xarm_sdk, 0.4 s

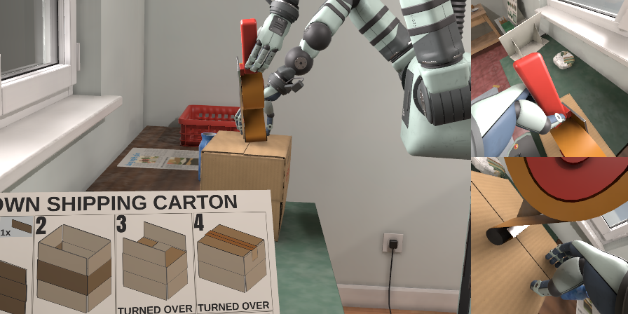R 486 -12 966, 0 1 -100, 100 8 0, 46, tips 14 11 105, 18 70 105, 3 70 105, -10 71 102. L 486 150 1146, 46 -36 -81, 1 -91 41, 15, tips 18 -25 104, 17 -54 105, 4 -52 104, -10 -49 101. Base. Camera 313 1687 1274, 13 -97 -22, -99 -14 4
right.set_servo_cartesian([486.4, -11.6, 965.6, 179.8, -0.5, 94.7])
right.set_gripper_position(490)
right.move_thumb(13.9, 10.5, 104.6)
right.move_index(18.1, 69.6, 105.1)
right.move_middle(3.4, 69.6, 104.8)
right.move_ring(-10.5, 71.2, 102.2)
left.set_servo_cartesian([486.5, 149.8, 1146.0, 153.1, -24.7, 12.3])
left.set_gripper_position(155)
left.move_thumb(18.0, -25.3, 104.1)
left.move_index(17.3, -53.6, 105.0)
left.move_middle(4.3, -51.5, 103.9)
left.move_ring(-9.9, -48.8, 100.7)
base.move(0.0, 0.0, 0.0)

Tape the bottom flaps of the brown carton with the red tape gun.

right.set_servo_cartesian([485.7, -12.6, 962.0, 179.7, -0.3, 94.8])
right.set_gripper_position(503)
right.move_thumb(12.7, 9.4, 104.7)
right.move_middle(3.4, 69.9, 104.9)
right.move_ring(-10.5, 71.4, 102.2)
left.set_servo_cartesian([486.6, 154.5, 1145.8, 152.7, -26.8, 9.6])
left.set_gripper_position(0)
left.move_thumb(18.0, -64.3, 81.1)
left.move_index(16.6, -28.1, 92.8)
left.move_middle(4.3, -41.5, 99.1)
left.move_ring(-9.7, -46.4, 99.8)
base.move(-0.2, -0.1, 0.0)
